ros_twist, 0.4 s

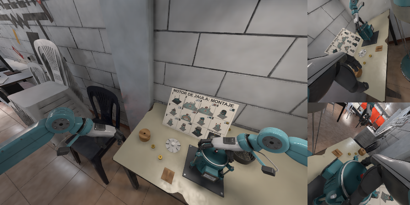R 347 -296 936, 4 1 -100, 49 87 2, 96, tips 15 -21 119, 21 111 121, 4 111 123. L 388 181 987, 0 0 -100, -33 94 0, 48, tips 15 -16 125, 24 -78 125, 6 -79 126. Base. Camera 134 -3 1432, 78 -3 -63, -4 -100 0

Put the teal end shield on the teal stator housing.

right_twist: {linear: {x: 0.000, y: 0.000, z: 0.010}, angular: {x: 0.00, y: 0.00, z: 0.00}}
right_gripper: {position: 0.096}
right_thumb: {thumb_x: 0.000, thumb_y: -0.061, thumb_z: -0.013}
right_index: {index_x: 0.004, index_y: 0.059, index_z: -0.012}
right_middle: {middle_x: -0.004, middle_y: 0.027, middle_z: -0.005}
left_twist: {linear: {x: 0.000, y: 0.000, z: 0.000}, angular: {x: 0.00, y: 0.00, z: 0.00}}
left_gripper: {position: 0.048}
left_thumb: {thumb_x: 0.000, thumb_y: 0.000, thumb_z: 0.000}
left_index: {index_x: 0.000, index_y: 0.000, index_z: 0.000}
left_middle: {middle_x: 0.000, middle_y: 0.000, middle_z: 0.000}
cmd_vel: {linear: {x: 0.000, y: 0.000}, angular: {z: 0.000}}
